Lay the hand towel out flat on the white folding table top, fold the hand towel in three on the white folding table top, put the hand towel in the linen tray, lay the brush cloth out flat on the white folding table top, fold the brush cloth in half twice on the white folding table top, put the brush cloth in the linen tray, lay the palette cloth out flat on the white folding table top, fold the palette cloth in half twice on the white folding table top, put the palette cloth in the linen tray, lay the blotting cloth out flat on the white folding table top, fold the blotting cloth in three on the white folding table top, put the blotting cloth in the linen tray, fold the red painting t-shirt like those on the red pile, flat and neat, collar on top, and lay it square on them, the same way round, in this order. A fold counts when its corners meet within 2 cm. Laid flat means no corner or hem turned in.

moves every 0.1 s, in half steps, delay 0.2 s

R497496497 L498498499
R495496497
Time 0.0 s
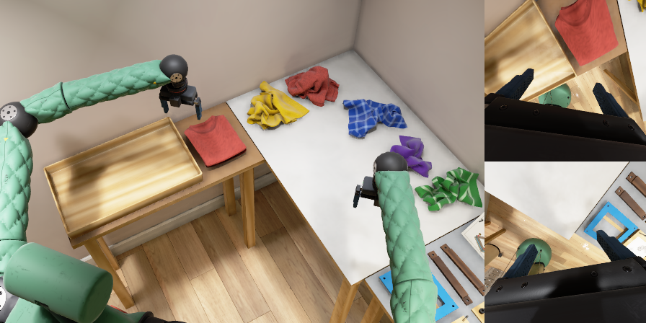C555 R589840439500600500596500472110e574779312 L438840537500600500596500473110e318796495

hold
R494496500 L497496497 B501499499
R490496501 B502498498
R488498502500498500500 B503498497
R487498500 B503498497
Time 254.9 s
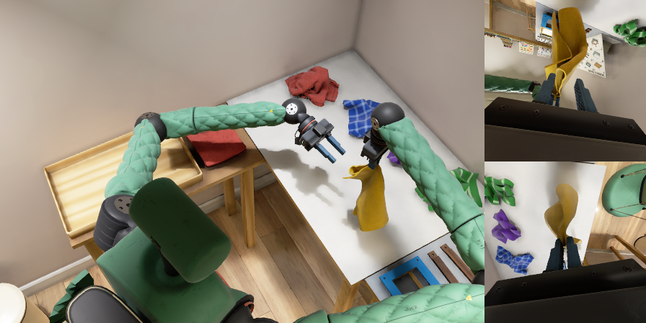C555 R588824468500600500430500429008e632781350 L568847492566526430573500569036e407850529

hold
hold
hold
hold
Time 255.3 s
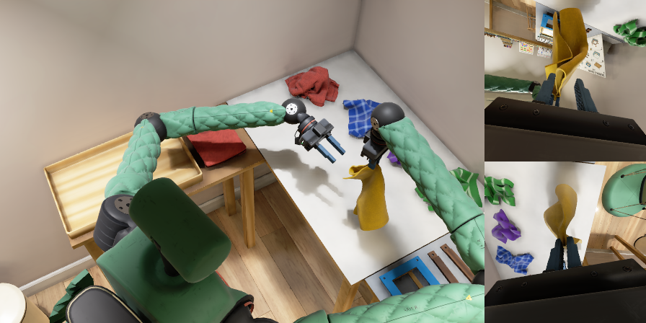C555 R588824468500600500430500429008e632781350 L568847492566526430573500569036e407850529

hold
hold
hold
hold
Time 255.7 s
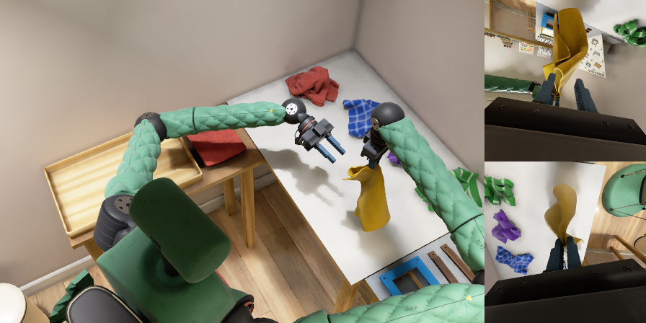C555 R588824468500600500430500429008e632781350 L568847492566526430573500569036e407850529

hold
hold
hold
hold
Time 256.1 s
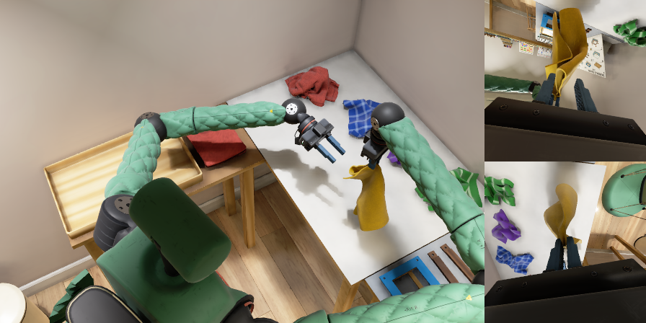C555 R588824468500600500430500429008e632781350 L568847492566526430573500569036e407850529

L499496496502498499496
L498490486507488502500
L496482474514478506497e483450520
L493478469519472507500
L491480469519470507497
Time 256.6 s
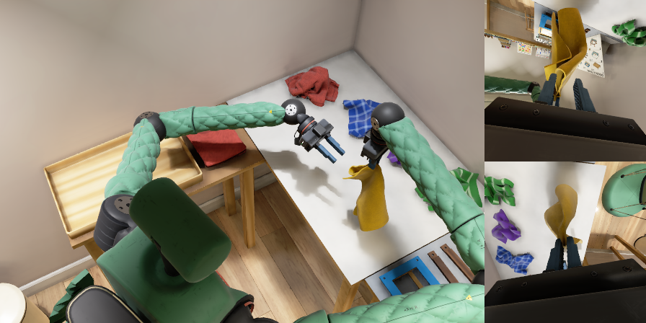C555 R588824468500600500430500429008e632781350 L568847491568528433570499571032e405849529

L491482469519470507500
L493478471519470507496
L493478471519470507500
L493480471517470507497
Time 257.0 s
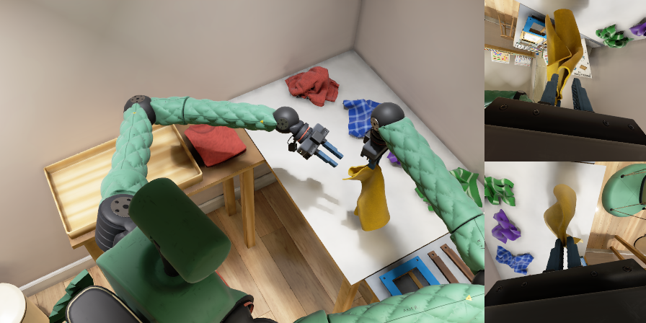C555 R588824467500600500430500429008e632781350 L567843485579539453554492584026e400831535

L493482471517470507500
L496482472517470507500e536506502
L506490479514478504500
R499496498 L519500486509488502500
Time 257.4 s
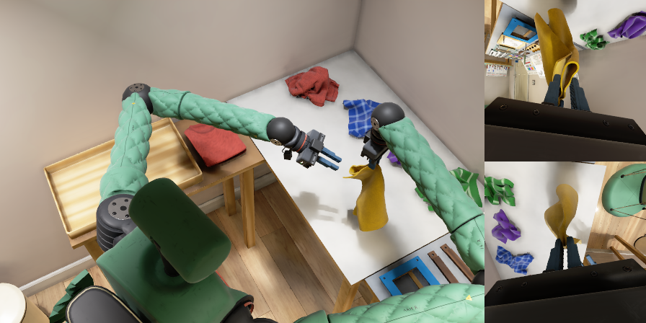C555 R588824468500600500430500429008e632781350 L565839479584548476536483592019e402823537

L526510490
L527514494500498500503
L527516494
L525514493
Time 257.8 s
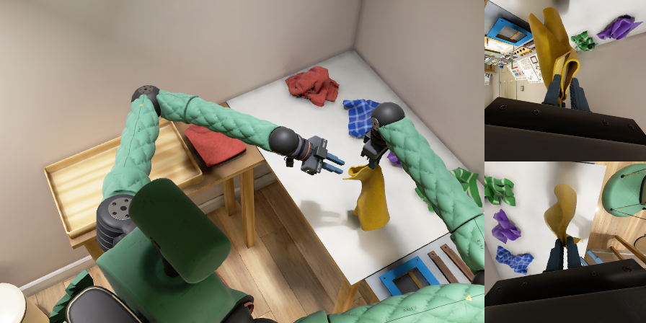C555 R588824468500600500430500429008e632781350 L568839476585551489526477594019e409825537

L515506495500500500496
L505500496e513496500
hold
hold
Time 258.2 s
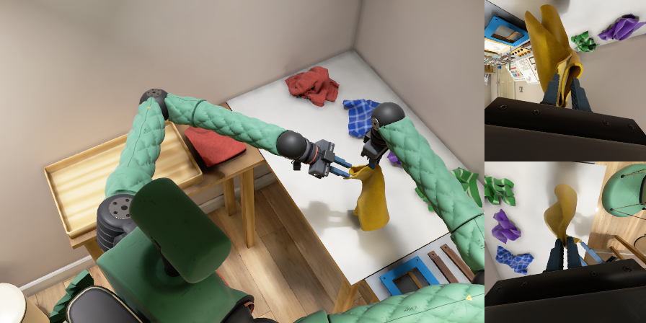C555 R588824468500600500430500429008e632781350 L574842475585551489526478594022e414828536

hold
hold
hold
hold
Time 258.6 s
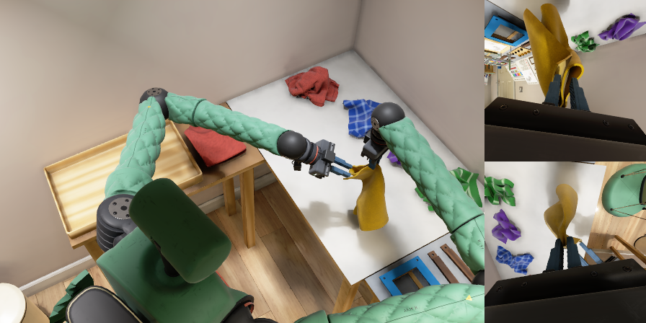C555 R588824468500600500430500429008e632781350 L574842475585551489526478594018e415827536

hold
hold
hold
hold
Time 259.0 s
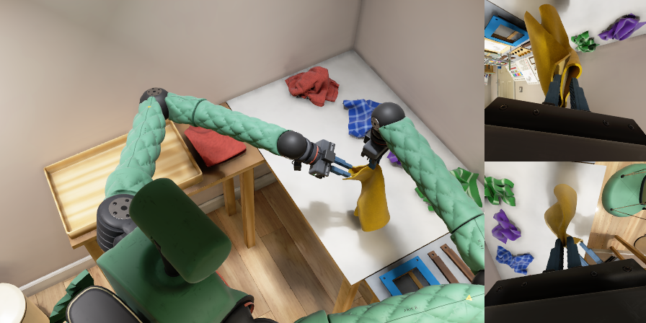C555 R588824468500600500430500429008e632781350 L574842475585551489526478594018e415827536

hold
hold
hold
hold
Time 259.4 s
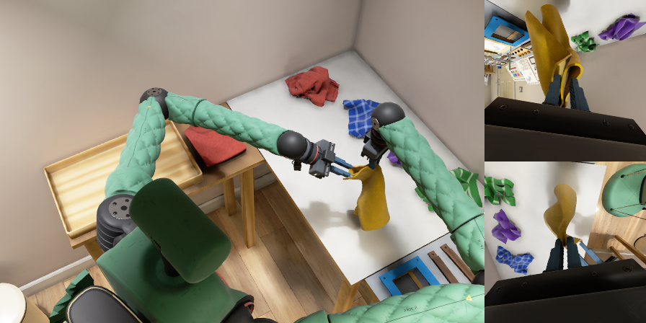C555 R588824468500600500430500429008e632781350 L574842475585551489526478594018e415827536

hold
hold
hold
hold
hold
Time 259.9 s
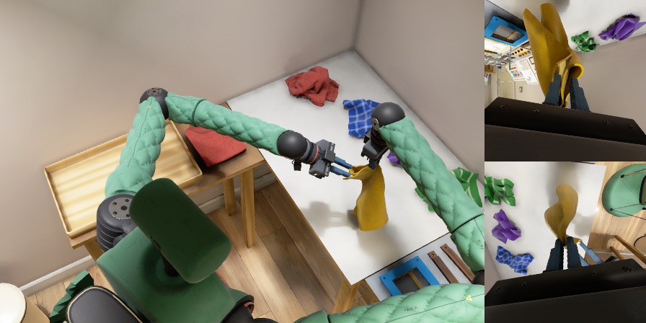C555 R588824468500600500430500429008e632781350 L574842475585551489526478594018e415827536

hold
hold
hold
hold
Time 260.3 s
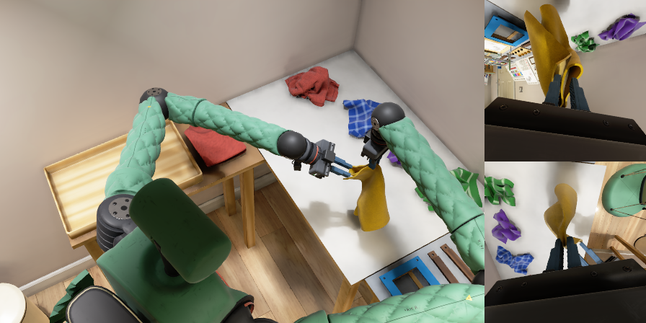C555 R588824468500600500430500429008e632781350 L574842475585551489526478594018e415827536

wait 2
L506500498502500499496
L514504498
L516508497500500500500
L516508497
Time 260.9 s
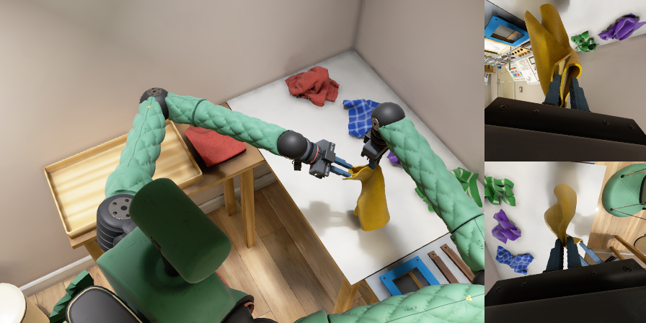C555 R588824468500600500430500429008e632781350 L574843475585551489526477594018e415827536

L515508495
L515506493
L515506495
L513506496
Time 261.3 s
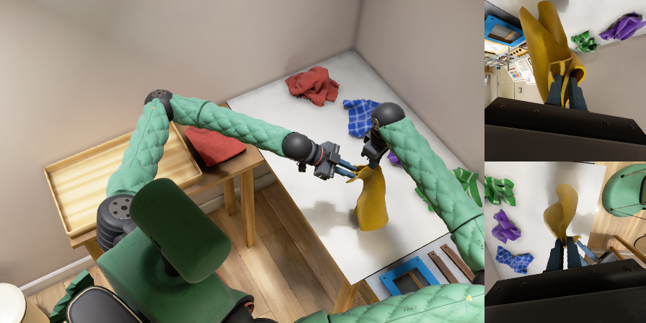C555 R588824468500600500430500429008e632781350 L578845475585551489526477594014e419829536

L508504498
L501500498
hold
hold
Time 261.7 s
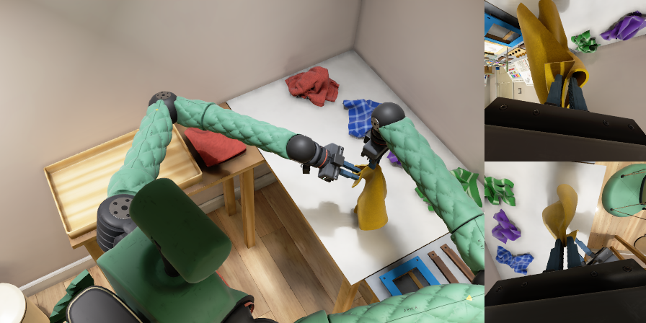C555 R588824468500600500430500429008e632781350 L581847475585551489526477594014e422831535

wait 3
L499498498500500500494
hold
hold
L497496497
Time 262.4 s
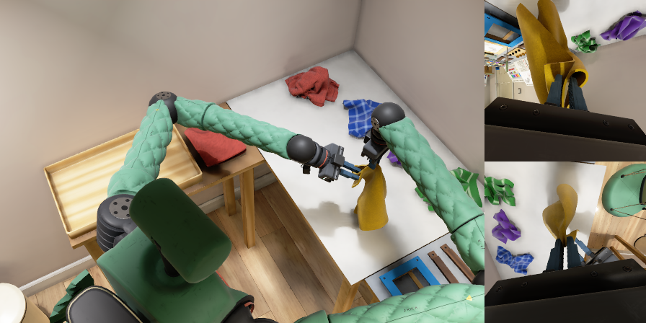C555 R588824468500600500430500429008e632781350 L581847475585551489526477594014e422831535

L497496497500500500495
hold
hold
hold
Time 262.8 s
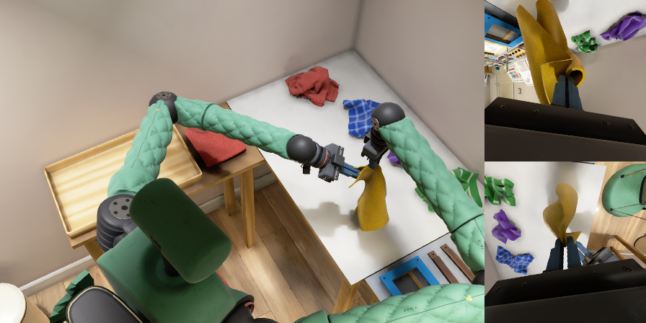C555 R588824468500600500430500429008e632781350 L581847474585551489526477594003e422831535

hold
hold
hold
hold
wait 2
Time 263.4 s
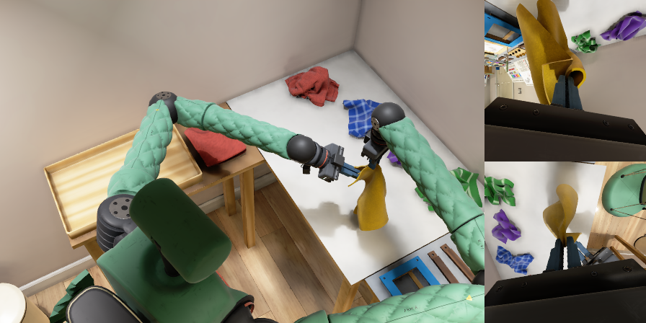C555 R588824468500600500430500429008e632781350 L581847475585551489526477594003e422831535

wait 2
L498498499
L496502501
L492506502
L492508502
L492508502
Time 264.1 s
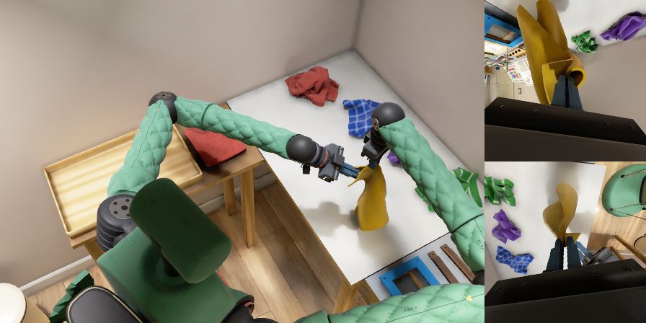C555 R588824468500600500430500429008e632781350 L581847475585551489526477594003e421831535

L493508504
R498496499 L499496498500500500500
hold
hold
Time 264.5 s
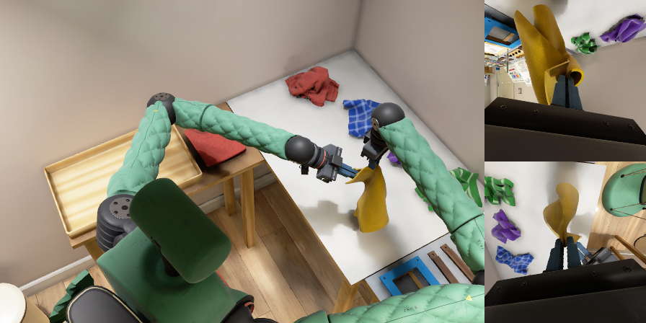C555 R588824468500600500430500429008e632781350 L580849476585551489526477594003e420832535

L498498499
hold
hold
hold
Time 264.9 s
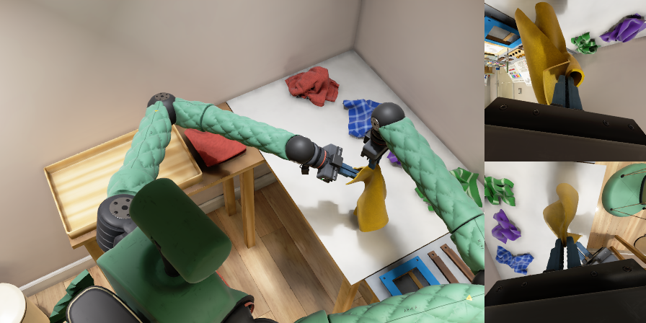C555 R588824468500600500430500429008e632781350 L580848475585551489526478594003e420832535

hold
hold
hold
hold
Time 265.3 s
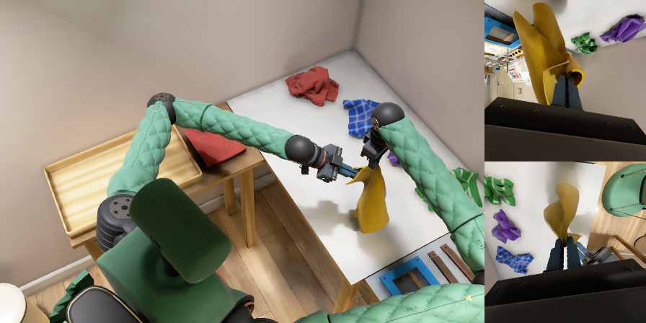C555 R588824468500600500430500429008e632781350 L580848475585551489526478594003e420832535

hold
hold
hold
hold
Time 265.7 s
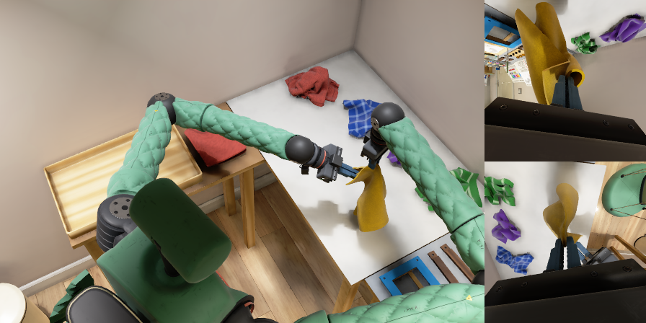C555 R588824468500600500430500429008e632781350 L580848475585551489526478594003e420832535

hold
hold
hold
hold
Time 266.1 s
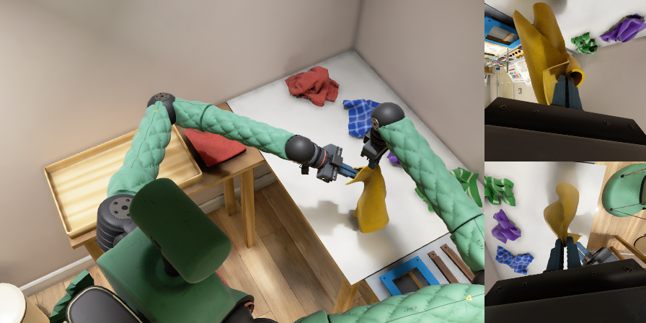C555 R588824468500600500430500429008e632781350 L580848475585551489526478594003e420832535

hold
hold
hold
hold
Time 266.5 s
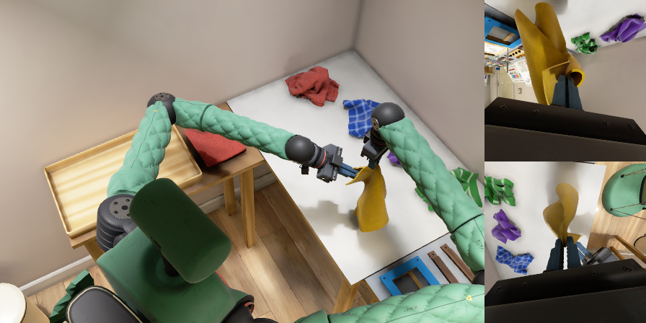C555 R588824468500600500430500429008e632781350 L580848475585551489526478594003e420832535

hold
hold
hold
hold
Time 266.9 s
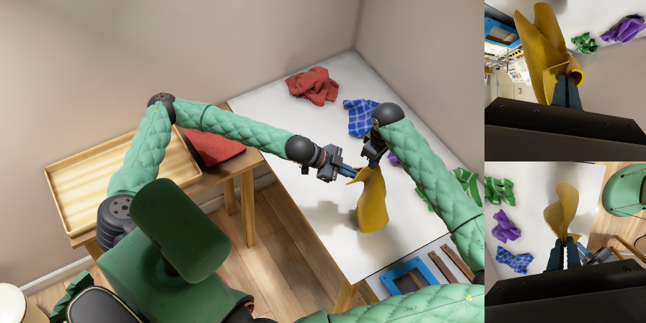C555 R588824468500600500430500429008e632781350 L580848475585551489526478594003e420832535

hold
L498498499
L496500501
L492504502
L490506503
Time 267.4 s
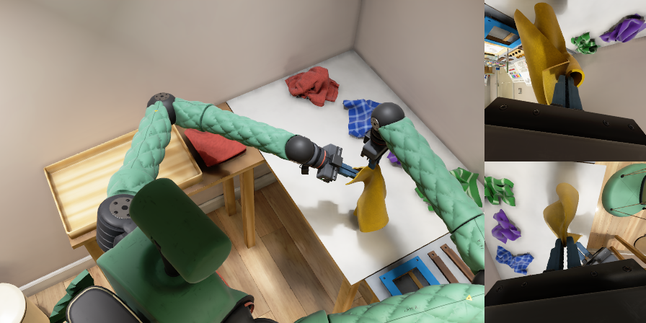C555 R588824468500600500430500429008e632781350 L580848475585551489526478594003e420832535

L490506503
R499496498 L492506502
L492506502
L492508502
